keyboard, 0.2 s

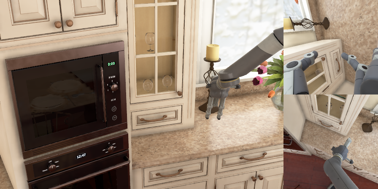R 357 731 1689, -10 63 77, -5 77 -64, 75, tips 0 -53 176, 30 125 157, 0 45 178, -30 125 157. Camera 1972, -1 39 92, 100 2 0

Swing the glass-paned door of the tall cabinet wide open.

> a26 f14 w13 i7 q2 x11 thumb 0 1 0 index 0 -2 2 middle 0 -9 -1 ring 0 -2 2
